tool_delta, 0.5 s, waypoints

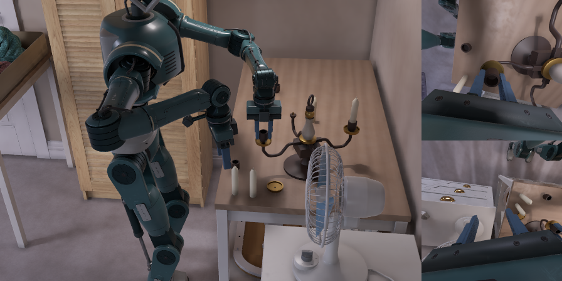R 8 859 1237, 9 100 1, -22 1 98, 60. L 144 959 1508, 1 100 0, 100 -1 -5, 30. Base. Camera 1940, -2 54 84, 100 3 0

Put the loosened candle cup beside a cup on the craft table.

R501500500500500500500 L499497499501500380496 B500500500
